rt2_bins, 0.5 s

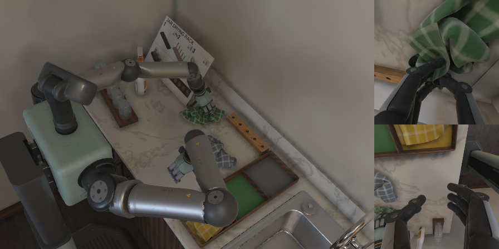R 403 -176 1089, -1 25 -97, -100 -1 1, 44, tips 0 -32 145, 23 30 147, 0 30 147, -23 30 147. L 792 129 941, 34 -16 -93, 0 99 -17, 0, tips 0 6 145, 23 4 145, 0 -10 148, -23 4 144. Base. Camera -118 -777 2320, 42 49 -76, 81 -58 8

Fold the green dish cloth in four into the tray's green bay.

0 128 128 128 128 128 128 166 128 128 128 128 128 128 128 128 128 128 128 128 120 127 145 128 128 128 255 128 128 128 128 128 128 128 128 128 128 128 128 128 128 128
